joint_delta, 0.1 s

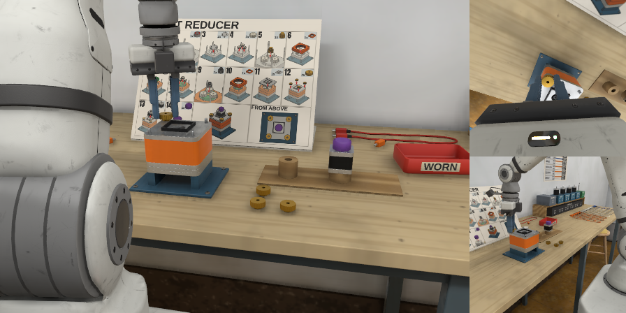R joints -10 18 107 0 55 162, 540 89 120, 1 0 -100, 48 -88 0, 24. Torso joints 405. Base. Camera -222 -220 334, 91 21 -35, 22 -97 -1

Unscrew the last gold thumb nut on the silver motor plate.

R500499502501499419496
